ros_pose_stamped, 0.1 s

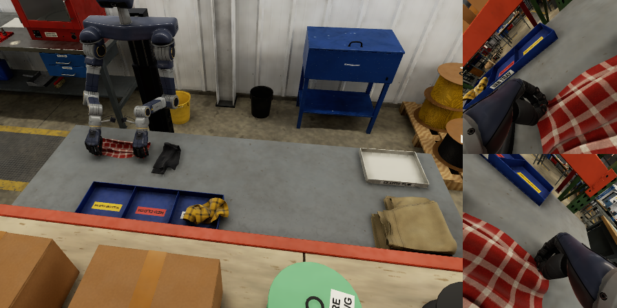R 553 -93 13, 3 0 -100, 100 0 3, 0, tips 13 50 119, 19 54 124, 3 53 123, -12 52 122, -27 54 110. L 550 139 14, 5 0 -100, -100 -1 -5, 0, tips 19 -46 122, 28 -56 125, 5 -55 124, -12 -53 121, -28 -55 109. Base. Camera 1684 790 1183, -71 -9 -70, -11 99 -2
right_pose: {position: {x: 0.5535, y: -0.0931, z: 0.0133}, orientation: {x: 0.708, y: 0.706, z: 0.012, w: 0.011}}
right_gripper: {position: 0.0000}
right_thumb: {thumb_x: 0.0133, thumb_y: 0.0497, thumb_z: 0.1194}
right_index: {index_x: 0.0194, index_y: 0.0545, index_z: 0.1239}
right_middle: {middle_x: 0.0034, middle_y: 0.0527, middle_z: 0.1231}
right_ring: {ring_x: -0.0124, ring_y: 0.0522, ring_z: 0.1218}
right_little: {little_x: -0.0274, little_y: 0.0539, little_z: 0.1095}
left_pose: {position: {x: 0.5497, y: 0.1391, z: 0.0139}, orientation: {x: -0.712, y: 0.702, z: -0.018, w: 0.019}}
left_gripper: {position: 0.0000}
left_thumb: {thumb_x: 0.0191, thumb_y: -0.0456, thumb_z: 0.1216}
left_index: {index_x: 0.0276, index_y: -0.0556, index_z: 0.1247}
left_middle: {middle_x: 0.0048, middle_y: -0.0552, middle_z: 0.1241}
left_ring: {ring_x: -0.0123, ring_y: -0.0528, ring_z: 0.1214}
left_little: {little_x: -0.0275, little_y: -0.0548, little_z: 0.1090}
base: {forward: 0.0000, left: 0.0000, turn_left: 0.000}

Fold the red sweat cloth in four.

right_pose: {position: {x: 0.5545, y: -0.0933, z: 0.0125}, orientation: {x: 0.708, y: 0.706, z: 0.012, w: 0.010}}
right_thumb: {thumb_x: 0.0153, thumb_y: 0.0417, thumb_z: 0.1245}
right_index: {index_x: 0.0210, index_y: 0.0545, index_z: 0.1253}
right_middle: {middle_x: 0.0044, middle_y: 0.0527, middle_z: 0.1250}
right_ring: {ring_x: -0.0124, ring_y: 0.0477, ring_z: 0.1218}
right_little: {little_x: -0.0274, little_y: 0.0494, little_z: 0.1095}
left_pose: {position: {x: 0.5505, y: 0.1390, z: 0.0134}, orientation: {x: -0.712, y: 0.702, z: -0.017, w: 0.019}}
left_thumb: {thumb_x: 0.0207, thumb_y: -0.0760, thumb_z: 0.1029}
left_index: {index_x: 0.0192, index_y: -0.0364, index_z: 0.1155}
left_middle: {middle_x: 0.0046, middle_y: -0.0462, middle_z: 0.1200}
left_ring: {ring_x: -0.0124, ring_y: -0.0513, ring_z: 0.1214}
left_little: {little_x: -0.0276, little_y: -0.0533, little_z: 0.1090}
base: {forward: -0.0001, left: 0.0001, turn_left: 0.000}
